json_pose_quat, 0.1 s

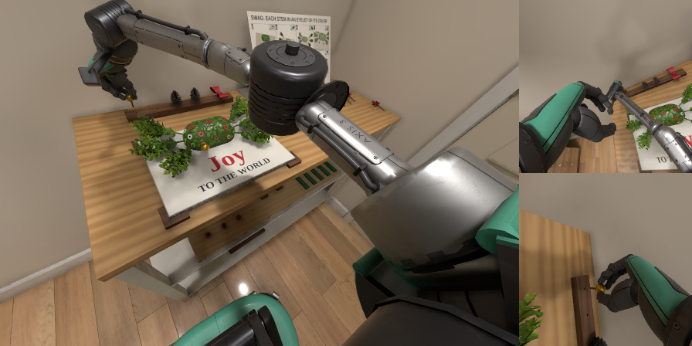R 778 16 879, 33 -26 -91, 63 78 1, 12, tips 15 33 124, 25 61 126, 6 59 125, -10 41 57, -21 40 52. L 512 -81 1192, 9 4 -100, -94 -33 -10, 30, tips 15 -25 125, 24 -70 125, 7 -70 125, -10 -41 66, -22 -39 60. Base. Head -30 36. Camera 195 -44 1161, 51 -40 -76, -48 -87 14
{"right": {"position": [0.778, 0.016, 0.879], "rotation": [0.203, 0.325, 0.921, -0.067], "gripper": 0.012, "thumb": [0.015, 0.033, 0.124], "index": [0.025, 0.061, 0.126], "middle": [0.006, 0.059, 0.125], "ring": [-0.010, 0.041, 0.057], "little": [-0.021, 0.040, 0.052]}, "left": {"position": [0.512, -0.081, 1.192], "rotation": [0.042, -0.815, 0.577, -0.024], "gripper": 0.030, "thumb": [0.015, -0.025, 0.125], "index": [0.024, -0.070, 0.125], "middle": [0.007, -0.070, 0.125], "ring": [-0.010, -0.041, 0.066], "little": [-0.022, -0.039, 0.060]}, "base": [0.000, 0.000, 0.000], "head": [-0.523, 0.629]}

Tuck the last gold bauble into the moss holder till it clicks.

{"right": {"rotation": [0.201, 0.327, 0.921, -0.065], "gripper": 0.000, "thumb": [0.016, 0.044, 0.121], "index": [0.023, 0.054, 0.124], "middle": [0.006, 0.055, 0.123], "ring": [-0.011, 0.042, 0.057], "little": [-0.021, 0.041, 0.052]}, "left": {"position": [0.512, -0.080, 1.191], "little": [-0.021, -0.039, 0.060]}, "head": [-0.521, 0.629]}
